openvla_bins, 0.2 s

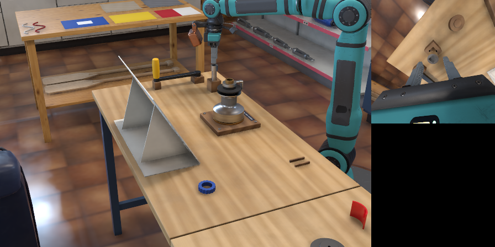R 125 -284 1985, 2 88 47, -15 46 -87, 50. Camera 1648, -2 -88 -47

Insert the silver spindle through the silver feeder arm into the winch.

128 140 135 128 128 128 116
